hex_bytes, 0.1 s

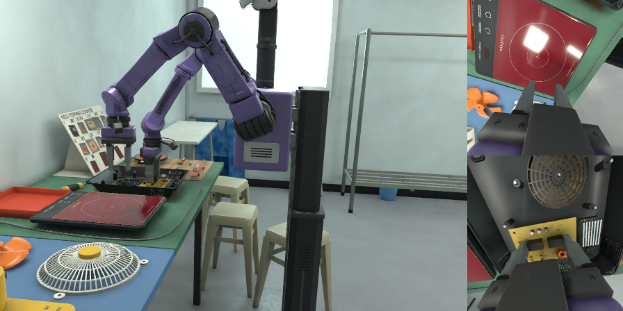R -296 454 1589, 0 100 0, 11 0 99, 73. L -338 331 1268, 0 100 0, 100 0 6, 40. Base. Camera 510, 1 22 98, 100 -4 0

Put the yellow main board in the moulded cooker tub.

80880181B800800800542800800800800800800931800800800
